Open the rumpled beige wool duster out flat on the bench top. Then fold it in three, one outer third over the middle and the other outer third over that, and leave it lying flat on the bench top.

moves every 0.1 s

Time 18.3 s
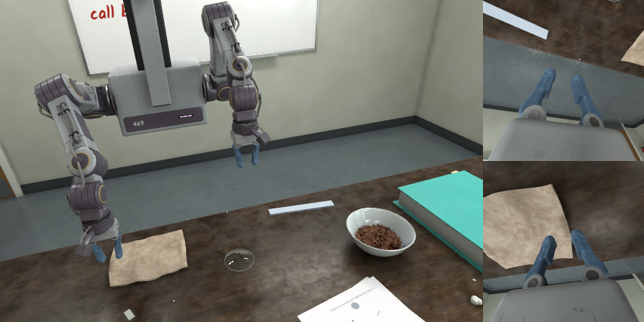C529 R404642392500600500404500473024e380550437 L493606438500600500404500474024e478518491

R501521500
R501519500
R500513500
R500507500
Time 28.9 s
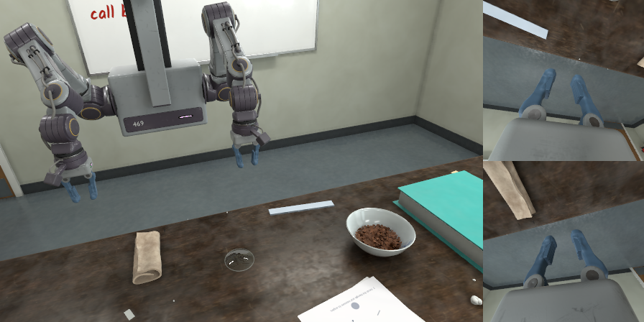C529 R390608411500600499403500474024e361523456 L492606438500600500404500474024e478518491

R491492508
hold
hold
hold
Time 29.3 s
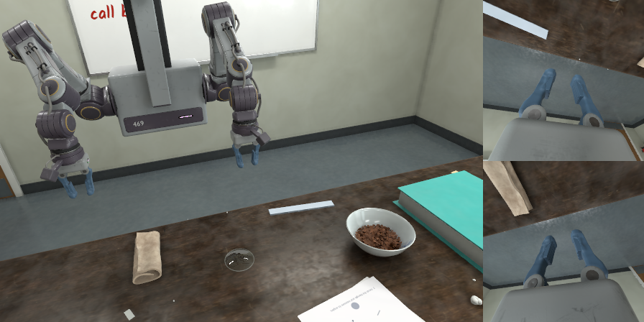C529 R388606412500600500403500474024e359521459 L492606438500600500404500474024e478518492

hold
hold
hold
hold
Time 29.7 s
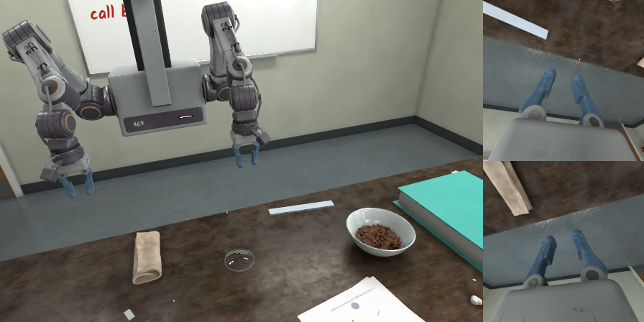C529 R388606412500600500403500474024e359521459 L492606438500600500404500474024e477518491

hold
hold
hold
hold
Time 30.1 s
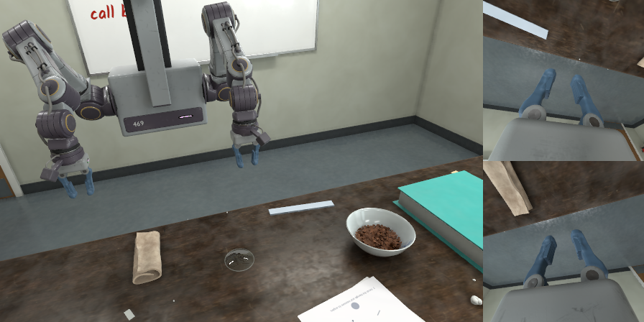C529 R388606412500600500403500474024e359521459 L492606438500600500404500474024e477518491

done
